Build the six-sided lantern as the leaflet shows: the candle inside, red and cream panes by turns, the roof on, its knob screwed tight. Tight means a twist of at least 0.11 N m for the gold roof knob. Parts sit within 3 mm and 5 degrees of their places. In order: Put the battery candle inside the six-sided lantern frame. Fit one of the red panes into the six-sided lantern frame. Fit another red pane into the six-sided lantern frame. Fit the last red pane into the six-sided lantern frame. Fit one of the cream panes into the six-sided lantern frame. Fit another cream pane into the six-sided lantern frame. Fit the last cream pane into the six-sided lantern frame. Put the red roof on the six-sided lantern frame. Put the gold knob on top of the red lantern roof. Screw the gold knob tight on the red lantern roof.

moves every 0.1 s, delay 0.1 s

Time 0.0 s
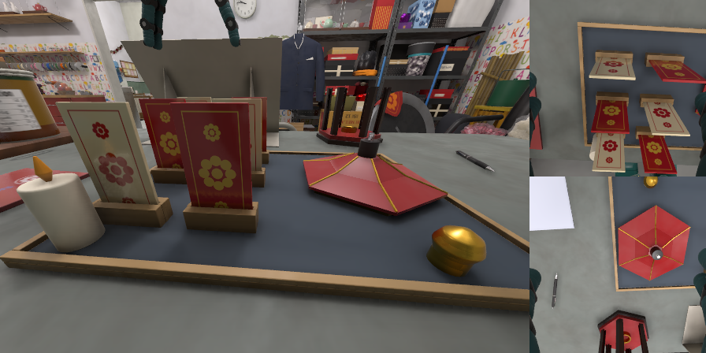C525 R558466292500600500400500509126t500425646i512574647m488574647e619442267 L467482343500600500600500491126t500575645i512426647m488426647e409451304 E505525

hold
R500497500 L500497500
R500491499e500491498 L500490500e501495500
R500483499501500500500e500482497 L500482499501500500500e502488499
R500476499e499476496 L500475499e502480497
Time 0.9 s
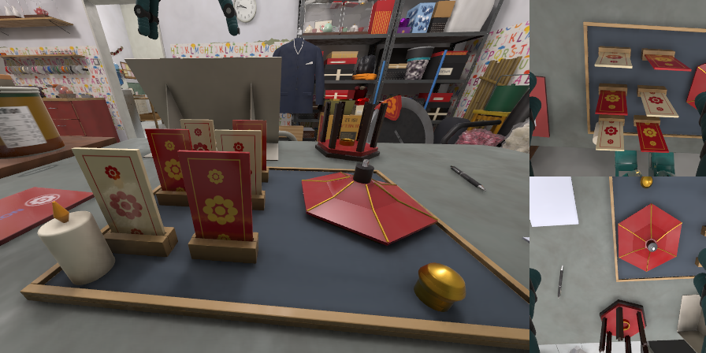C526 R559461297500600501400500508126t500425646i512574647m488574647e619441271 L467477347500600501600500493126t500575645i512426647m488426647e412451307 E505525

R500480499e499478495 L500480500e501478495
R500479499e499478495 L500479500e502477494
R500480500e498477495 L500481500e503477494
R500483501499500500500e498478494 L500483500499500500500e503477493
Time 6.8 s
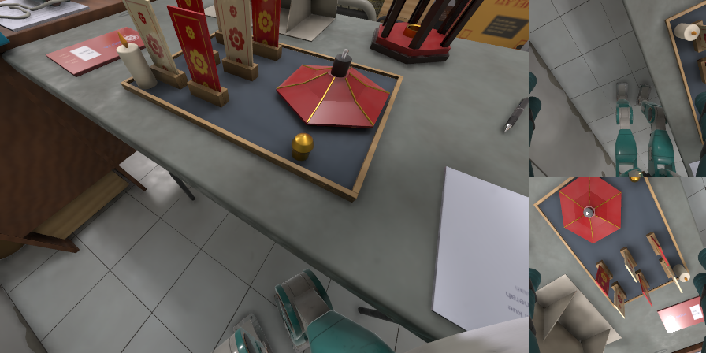C558 R513454319500600500413500450126t500425646i512574647m488574647e579430327 L409471308500600500587500550126t500575645i512426647m488426647e389440241 E470558

E483458
E468424
E457396
E452384
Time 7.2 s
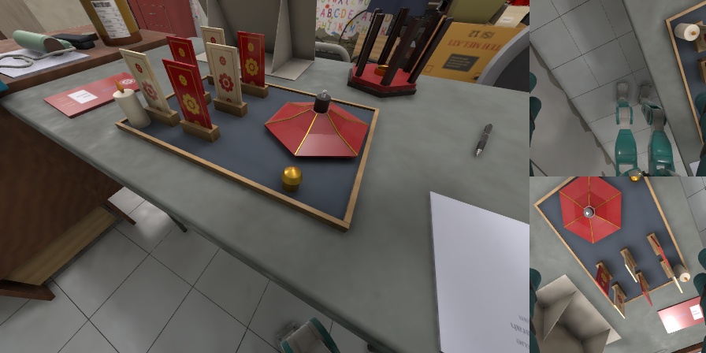C549 R508455321500600500416500445126t500425646i512574647m488574647e573431332 L405472304500600500584500555126t500575645i512426647m488426647e389441236 E465547

E456393
E467420
hold
hold
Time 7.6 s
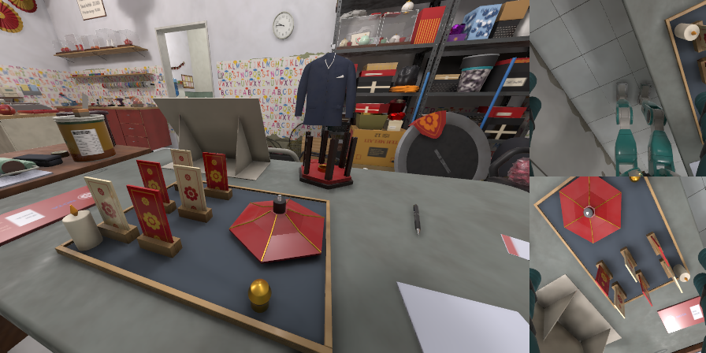C524 R491465317500600500428500431126t500425646i512574647m488574647e553441340 L393482281500600500572500569126t500575645i512426647m488426647e390451212 E455522

hold
hold
hold
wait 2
R495504499500497500500t500507500i500493500m500493500e498498499 L502501491e497496490
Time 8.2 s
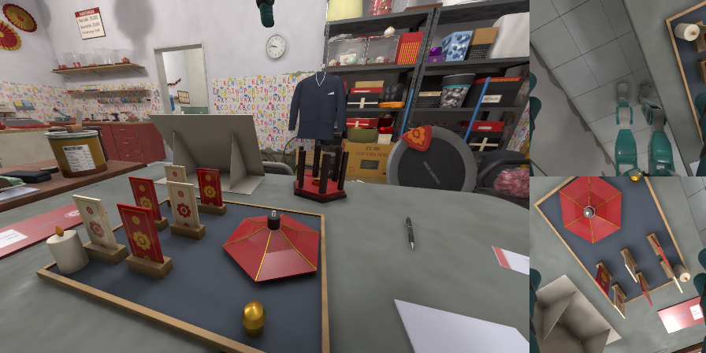C521 R490470312500600500430500428126t500425646i512574647m488574647e551446338 L393487272500600500569500572126t500575645i512426647m488426647e393456203 E454520

R488509498500493500500t500512500i500488500m500488500e495495499 L504501481e494493478
R477514498500489500500t500511500i500489500m500489500e488494498 L506500471e493488466
R469518499500485500500t500509499i500490499m500490499e481495499 L509500463e495482460
R465520500500483500500t500507500i500489500m500489500e477494498 L511500459e497482456
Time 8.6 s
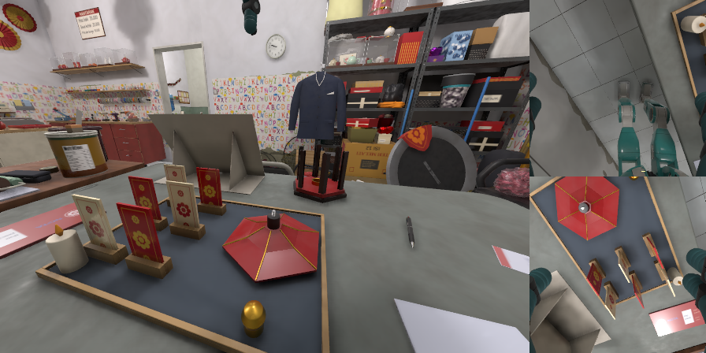C521 R485474311500600500438500422109t500436646i512563647m488563647e548445337 L395487265500600500569500572126t500575645i512426647m488426647e391453194 E454520

R464521499500482501500t500506500i500489500m500489500e474495496 L512501459
R464521499500482501500t500506500i500488500m500488500e472502497 L512502459
R463521499500482501500t500507500i500489500m500489500e469507497 L512500461
R464522500500482500500t500507500i500489500m500489500 L510499469
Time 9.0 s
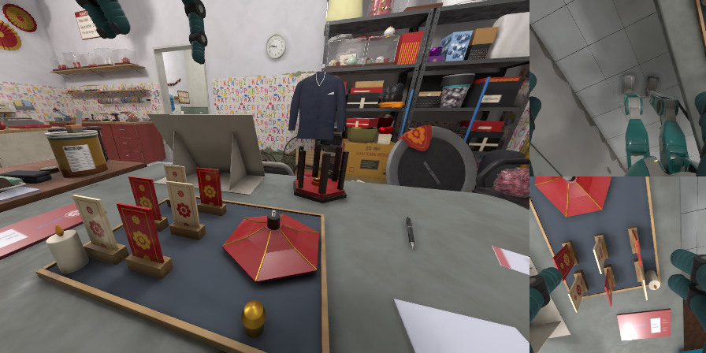C521 R469483311500600500460500408088t500444646i512549647m488549647e537444336 L400488248500600500569500572126t500575645i512426647m488426647e390449176 E454520

R465523500500482500500t500508500i500495500m500495500 L507500479
R465521500501482501500t500509500i500495500m500495500 L504499490
R466522499501482501500t500509500 L501500497
R465522499500482501500t500500499
